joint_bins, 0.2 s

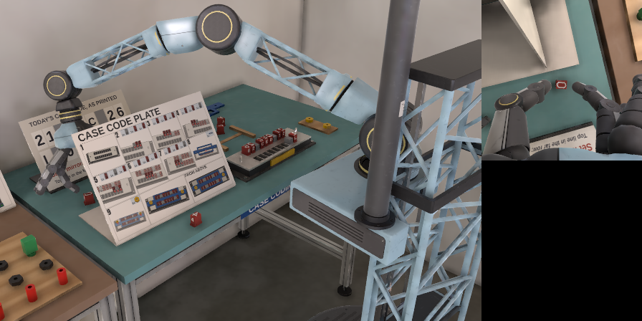R joints -25 61 28 58 -7 77 -33, 653 560 66, -37 8 -93, 21 98 0, 39, tips 0 -32 176, 30 124 157, 0 30 178, -30 125 157. Torso joints 447. Base. Camera -608 1047 830, 67 -56 -48, -64 -77 0

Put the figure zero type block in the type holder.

128 131 127 129 127 125 127 62 128 129 128 128 128 128 128 125 127 128 126 129 128 128 128 128
